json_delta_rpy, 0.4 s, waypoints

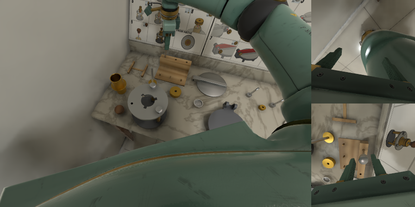R 610 -200 963, -1 0 -100, 97 -24 -1, 42. L 119 235 468, 0 0 -100, 0 -100 0, 110. Base. Head -15 64. Camera 127 -16 1350, 42 -11 -90, -26 -97 0

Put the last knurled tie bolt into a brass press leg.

{"right": {"position": {"x": 0.3, "y": -0.1, "z": -3.5}, "rotation": {"roll": 0.0, "pitch": -0.2, "yaw": -0.1}}, "left": {"position": {"x": -0.1, "y": 0.1, "z": -0.1}}, "base": {"forward": 0.2, "left": 0.0, "turn_left": 0.0}, "head": {"pan": 0.0, "tilt": -0.1}}
